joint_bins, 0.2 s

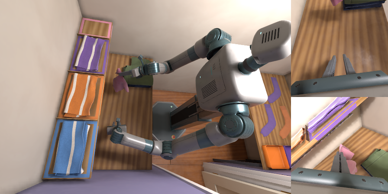R joints 17 10 -31 130 -15 -100 79, 605 -156 317, 76 -12 -64, -55 -65 -53, 3. L joints 25 16 -19 81 47 -88 -66, 619 155 84, 6 -45 -89, -99 -13 0, 29. Torso joints 940. Base. Camera 584 338 1202, -16 -35 -92, -98 -1 17

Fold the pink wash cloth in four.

126 129 114 131 121 129 119 11 128 128 128 128 128 128 128 59 128 128 128 128
